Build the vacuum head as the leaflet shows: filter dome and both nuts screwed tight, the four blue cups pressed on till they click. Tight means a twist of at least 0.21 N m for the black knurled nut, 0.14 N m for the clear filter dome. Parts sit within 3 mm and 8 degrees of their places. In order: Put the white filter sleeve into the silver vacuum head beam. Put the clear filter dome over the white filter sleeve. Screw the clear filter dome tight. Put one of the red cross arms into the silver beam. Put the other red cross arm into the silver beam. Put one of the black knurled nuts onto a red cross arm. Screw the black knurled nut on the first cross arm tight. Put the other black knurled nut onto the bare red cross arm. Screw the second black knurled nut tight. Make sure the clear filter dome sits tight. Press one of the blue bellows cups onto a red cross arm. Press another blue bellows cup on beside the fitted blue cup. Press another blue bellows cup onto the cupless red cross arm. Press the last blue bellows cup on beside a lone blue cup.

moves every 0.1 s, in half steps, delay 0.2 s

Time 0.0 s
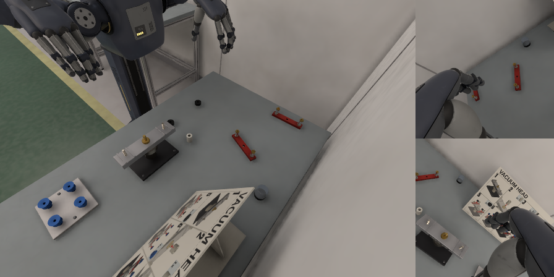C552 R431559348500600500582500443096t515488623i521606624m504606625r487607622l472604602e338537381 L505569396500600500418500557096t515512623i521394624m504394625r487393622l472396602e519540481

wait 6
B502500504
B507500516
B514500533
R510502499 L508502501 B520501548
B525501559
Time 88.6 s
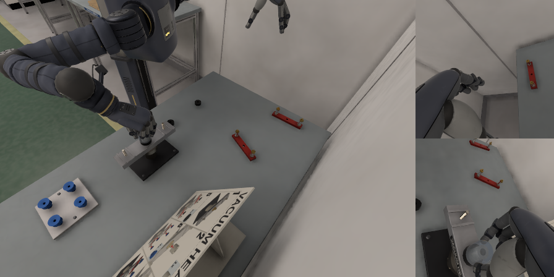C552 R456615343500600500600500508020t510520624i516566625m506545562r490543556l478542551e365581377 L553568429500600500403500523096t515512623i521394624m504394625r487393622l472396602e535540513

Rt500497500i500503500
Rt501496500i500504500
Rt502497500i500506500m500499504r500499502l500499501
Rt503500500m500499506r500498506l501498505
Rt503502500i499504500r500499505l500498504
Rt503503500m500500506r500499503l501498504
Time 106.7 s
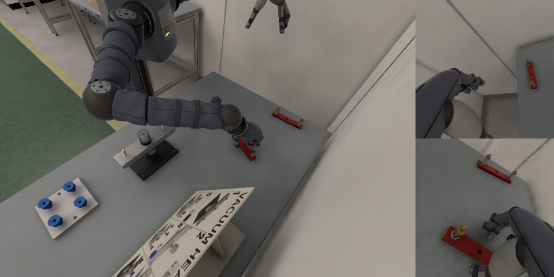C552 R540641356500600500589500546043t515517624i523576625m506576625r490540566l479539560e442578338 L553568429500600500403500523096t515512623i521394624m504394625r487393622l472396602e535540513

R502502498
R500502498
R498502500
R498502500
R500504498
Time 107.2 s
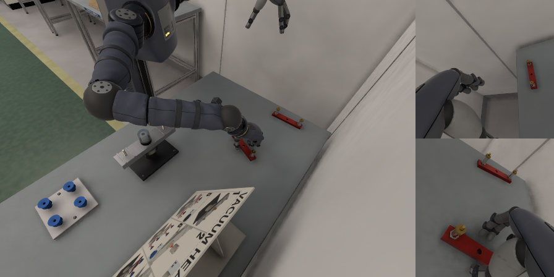C552 R540642356500600500589500546044t515517624i523576625m506576625r490540566l479539560e442578338 L553568429500600500403500523096t515512623i521394624m504394625r487393622l472396602e535540513

hold
R500502500
hold
R500502502
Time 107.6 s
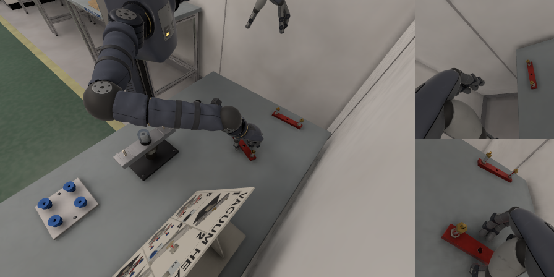C552 R540642355500600500589500546044t515517624i523576625m506576625r490540566l479539560e442578338 L553568429500600500403500523096t515512623i521394624m504394625r487393622l472396602e535540513

R500504502
hold
R500502500
R500502500
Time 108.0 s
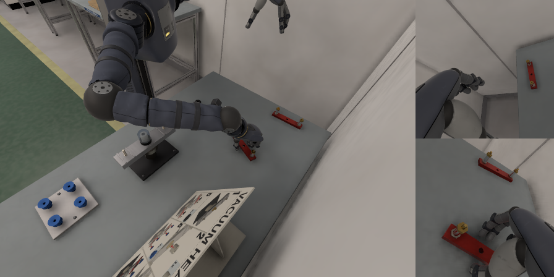C552 R540643356500600500589500546044t515517624i523576625m506576625r490540566l479539560e442578338 L553568429500600500403500523096t515512623i521394624m504394625r487393622l472396602e535540513

R500504498
hold
R500500500
hold
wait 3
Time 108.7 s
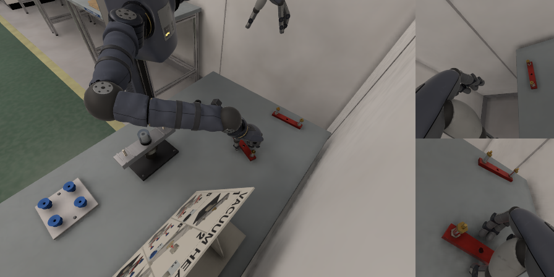C552 R540643355500600500589500546044t515517624i523576625m506576625r490540566l479539560e442578338 L553568429500600500403500523096t515512623i521394624m504394625r487393622l472396602e535540513

hold
Rt500505500i500495500m500495500
R498498500
Rt500505500i500495500m500495500
Rt500505500i500495500m500495500
Ri500495500m500495500
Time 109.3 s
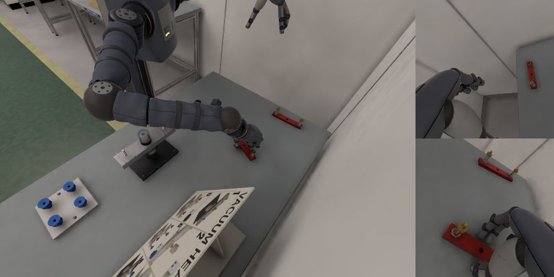C552 R540643355500600500589500546035t515522624i523571625m506571625r490540566l479539560e442578338 L553568429500600500403500523096t515512623i521394624m504394625r487393622l472396602e535540513

Rt500504500i500495500m500495500
Rt500505500i500495500m500495500
Ri500495500m500495500
Rt500505500i500495500m500495500
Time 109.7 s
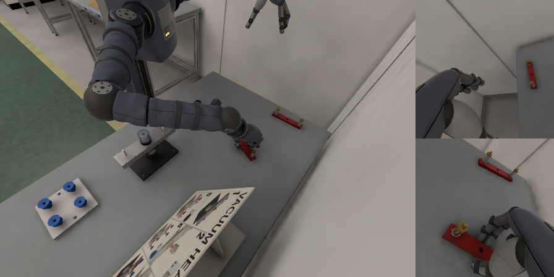C552 R540643355500600500589500546024t515526625i523565626m506565625r490540566l479539560e442578338 L553568429500600500403500523096t515512623i521394624m504394625r487393622l472396602e535540513

R500500500t500503499i500498499m500499499
Rt500510497i499496498m500497498r500500498l500500498
Rt501516495i499493498m500494497r500500497l501500497
Rt501518495i499492498m500492497
Ri499491498r500500497l501501497
Ri499491497m499492497r500500497
